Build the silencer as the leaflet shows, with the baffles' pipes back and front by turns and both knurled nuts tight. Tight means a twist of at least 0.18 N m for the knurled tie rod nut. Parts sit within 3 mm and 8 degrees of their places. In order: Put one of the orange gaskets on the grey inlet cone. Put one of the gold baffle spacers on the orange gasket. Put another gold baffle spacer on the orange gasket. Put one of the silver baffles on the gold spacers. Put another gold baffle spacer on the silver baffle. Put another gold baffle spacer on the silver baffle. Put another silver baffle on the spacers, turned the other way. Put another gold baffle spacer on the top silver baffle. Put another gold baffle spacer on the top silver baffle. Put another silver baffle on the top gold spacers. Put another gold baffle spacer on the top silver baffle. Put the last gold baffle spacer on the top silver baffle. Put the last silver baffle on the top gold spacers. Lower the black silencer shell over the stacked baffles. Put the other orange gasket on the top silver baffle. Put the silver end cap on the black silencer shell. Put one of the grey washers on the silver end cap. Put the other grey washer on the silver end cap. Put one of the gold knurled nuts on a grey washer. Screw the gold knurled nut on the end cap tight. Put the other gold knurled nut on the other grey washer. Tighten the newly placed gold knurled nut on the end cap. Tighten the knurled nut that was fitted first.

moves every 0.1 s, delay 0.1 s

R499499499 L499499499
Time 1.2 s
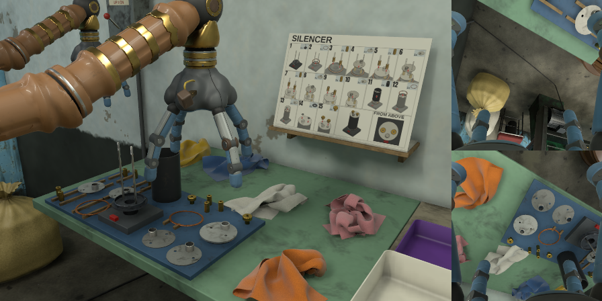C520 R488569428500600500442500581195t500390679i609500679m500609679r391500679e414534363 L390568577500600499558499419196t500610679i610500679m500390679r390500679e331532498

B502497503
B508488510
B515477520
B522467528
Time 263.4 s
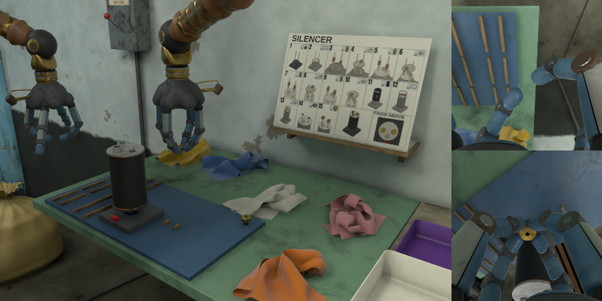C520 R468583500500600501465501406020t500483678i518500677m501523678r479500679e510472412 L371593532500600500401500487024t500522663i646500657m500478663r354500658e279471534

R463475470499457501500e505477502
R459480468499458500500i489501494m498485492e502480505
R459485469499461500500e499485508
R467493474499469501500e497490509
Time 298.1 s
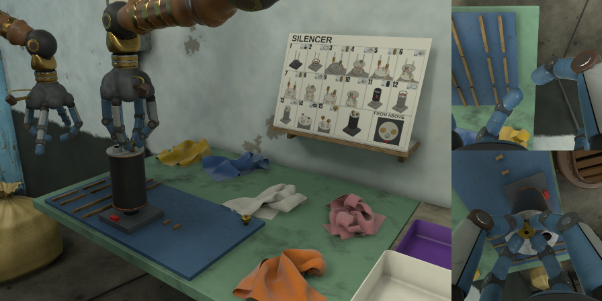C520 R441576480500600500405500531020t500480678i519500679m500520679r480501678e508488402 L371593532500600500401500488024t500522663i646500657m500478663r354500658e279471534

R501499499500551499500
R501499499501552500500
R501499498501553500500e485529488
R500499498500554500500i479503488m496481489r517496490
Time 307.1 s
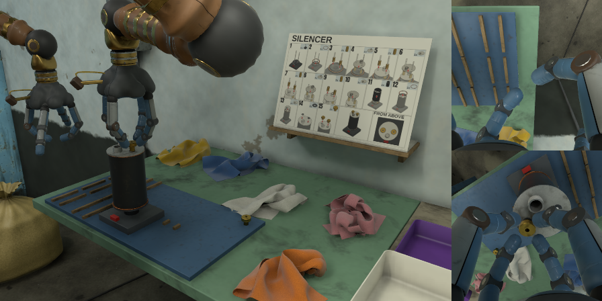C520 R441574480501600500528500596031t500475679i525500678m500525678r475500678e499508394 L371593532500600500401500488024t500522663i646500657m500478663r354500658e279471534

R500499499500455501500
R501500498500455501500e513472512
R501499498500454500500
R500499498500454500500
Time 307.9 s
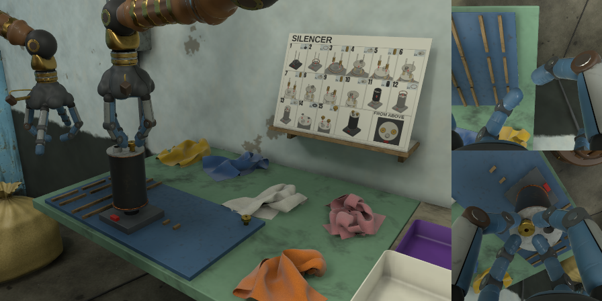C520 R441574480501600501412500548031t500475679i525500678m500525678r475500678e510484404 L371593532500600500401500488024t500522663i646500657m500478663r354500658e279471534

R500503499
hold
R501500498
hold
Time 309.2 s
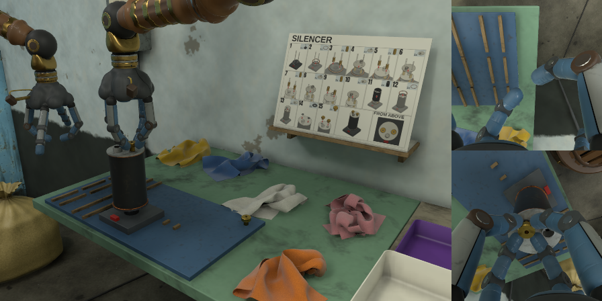C520 R441576480501600501410500543024t500478679i521500680m500521679r478500680e509484404 L371593532500600500401500488024t500522663i646500657m500478663r354500658e279471534

Rt500531480i461500469m500460470r541500469
Ri461500470m500460470
hold
Rt500528481
R500498499500501500500
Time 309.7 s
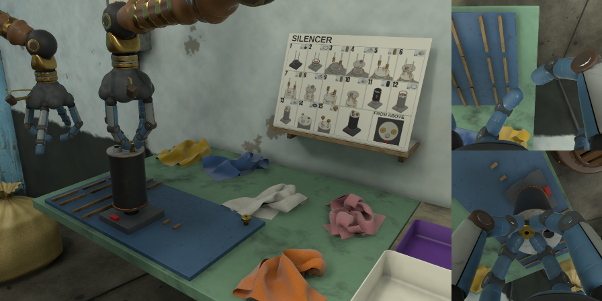C520 R441576480501600501410500543018t500481678i519500678m500519678r480500678e509484404 L371593532500600500401500488024t500522663i646500657m500478663r354500658e279471534

R500499499500509500500
R500499499500520500500
R499498498500526500500
R499499498500528500500
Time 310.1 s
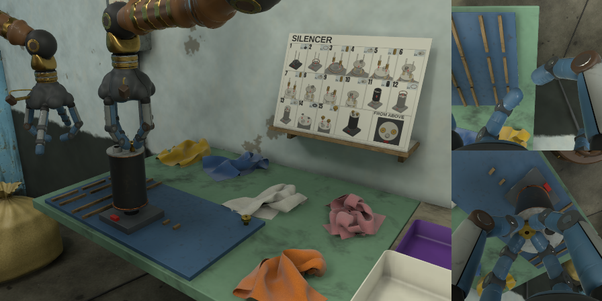C520 R441576480501600500420501560018t500481678i519497678m503519678r482503677e509487403 L371593532500600500401500488024t500522663i646500657m500478663r354500658e279471534

R499499499500528500500i461504470m494461470r536495472e495514494
R499498499501528500500i461507470m491462470r536492472
R499498499501527500500i462510471m489462471r536490473
R499498499500527500500i463512472m487463472r536487473
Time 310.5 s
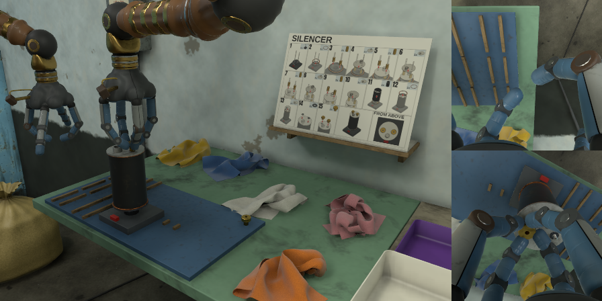C520 R441576480501600500447501585017t500481678i518492677m508518677r483508676e506494400 L371593532500600500401500488024t500522663i646500657m500478663r354500658e279471534

R499498499500519500500i464515472m485463472r535484473
Rt501528481i466517473m483464472r536481472
Rt501529481i467519474m482465473r536478472
Rt501529481i467520474m481465473r537477471
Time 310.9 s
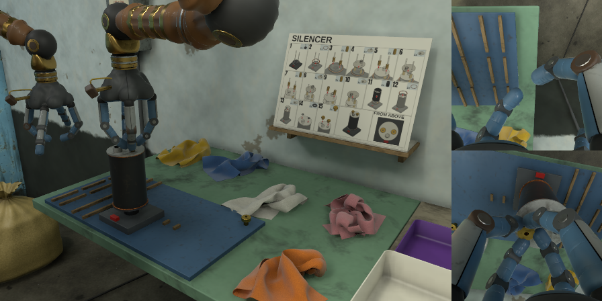C520 R441576480501600499471501596015t500482678i515491676m510516676r483511676e504499398 L371593532500600500401500487024t500522663i646500657m500478663r354500658e279471534

Rt501525484i469514476m488467475r536483473
Rt500511494i487504493m493486492r516493491
Rt500499500i500499500m499500500r500501500
Rt500499500i501501500m499501500r499500500
Rt500499500i501502500m499502500r498499500
Rt500499499i502502499m499502499r498499499
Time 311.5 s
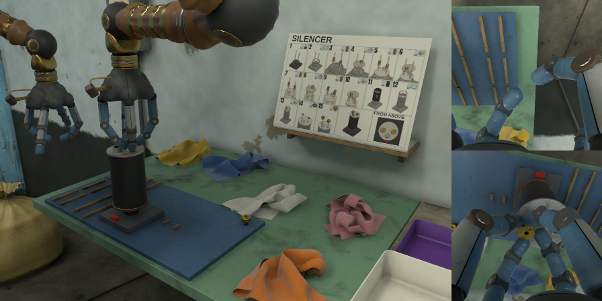C520 R441576480501600500471501596019t500479679i517489677m511518677r481512677e504499398 L371593532500600500401500488024t500522663i646500657m500478663r354500658e279471534

Rt500498499i503502499m499503499r497499499
Rt500498499
hold
Rm499501501r499499501
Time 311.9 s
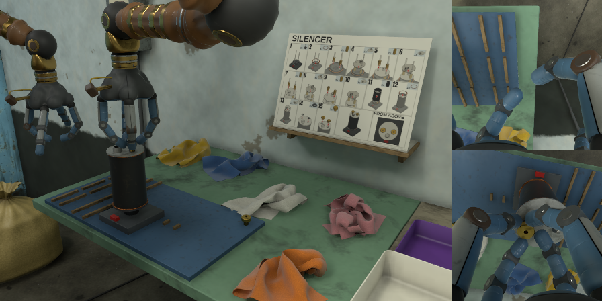C520 R441576480501600500471501596025t500477678i520491676m509521676r478511676e504499398 L371593532500600500401500487024t500522663i646500657m500478663r354500658e279471534

Rt500499501i503504502m495502502r498495502
Ri504506502m493503502r498493502
Rt500499501i504507503m493503502r498493502
Rt500499500r498495501
Ri502503501m498502501r498497501
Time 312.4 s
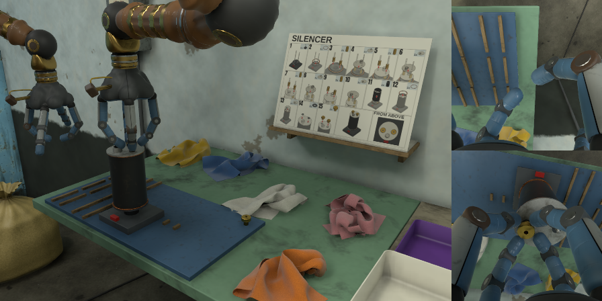C520 R441576480501600500471501596029t500475679i523496678m503524678r476504678e504499398 L371593532500600500401500487024t500522663i646500657m500478663r354500658e279471534

hold
R500497499i502502501m499501500
R500493499500499500500r500499500
R500494498500485500500e506486506
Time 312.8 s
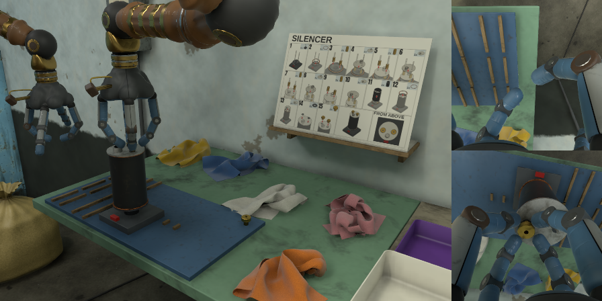C520 R441575480501600500471501596031t500475679i524499678m501525679r474501679e504498398 L371593532500600500401500488024t500522663i646500657m500478663r354500658e279471534

R501497498501466500500e510476510
R501499499501457500500
R500500498500456500500
R500501498500470500500
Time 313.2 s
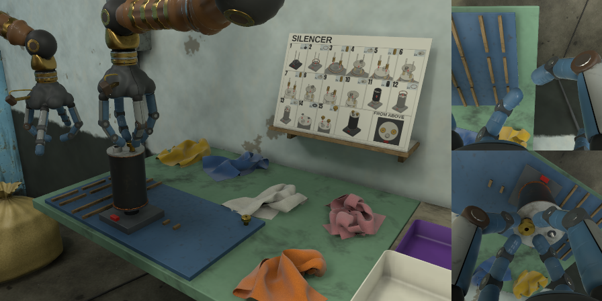C520 R441574480501600501435500576032t500475679i525500679m500526678r474500679e508490401 L371593532500600500401500488024t500522663i646500657m500478663r354500658e279471534

R500503498
R500504498500498500500
R500503498
hold
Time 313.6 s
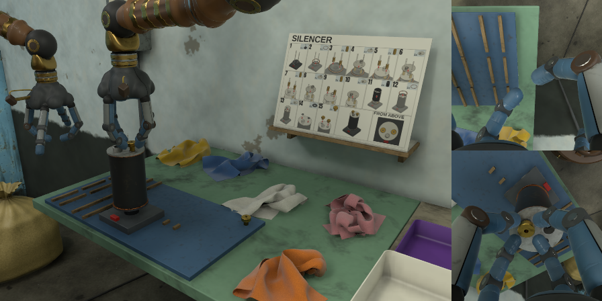C520 R441575480501600501417500555032t500475679i525500679m500526678r474500679e509487403 L371593532500600500401500487024t500522663i646500657m500478663r354500658e279471534

hold
Rt500501500i498500500m500499500r501500500
Rt500504500i495500500m500496500r505500500
hold
Rt500504500i495500500m500496500r505500500
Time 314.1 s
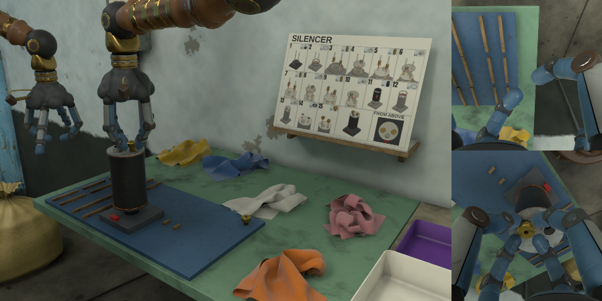C520 R441576480501600501417500556029t500476679i524500679m500525679r476500679e508487403 L371593532500600500401500488024t500522663i646500657m500478663r354500658e279471534

Rt500505500i494500500m500495500r505500500
Rt500499500i499500499r500500499
Rt500503498i494500497m500497498r505500497
Rt500515492i478500487m500480488r522500487
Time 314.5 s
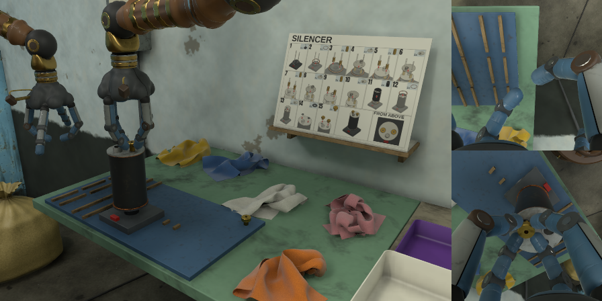C520 R441576480501600501417500556023t500479680i520500680m500521679r478500680e509487403 L371593532500600500401500488024t500522663i646500657m500478663r354500658e279471534

Rt500526485i464500476m500467477r537500476
Rt500530480i458500467m500461470r542500468
R500499499500501500500i458500468r541499469
R500499499500505500500t500528481
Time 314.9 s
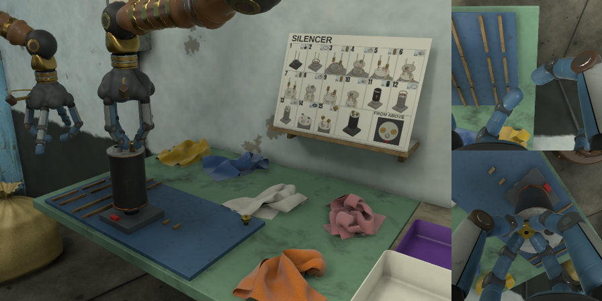C520 R441576480501600501417500556019t500481678i519500679m500519678r480501678e508487403 L371593532500600500401500488024t500522663i646500657m500478663r354500658e279471534

R500499498500509500500
R500499498500512500500e499504498
R500499498500513500500
R500499498500509500500i458502468m496461471r540496470
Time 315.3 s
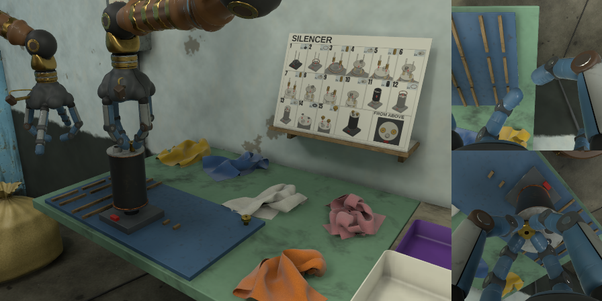C520 R441576480501600500424501565018t500481678i519499679m502519678r481503678e508489402 L371593532500600500401500487024t500522663i646500657m500478663r354500658e279471534

hold
Ri459504468r540493470
hold
Rt500524484i464504474m496466476r535496475
Rt500511494i483502491m498485491r516497491
Rt500499500i500499500m500500501r500500501
Rt500499500i501500500m500501500r499500500
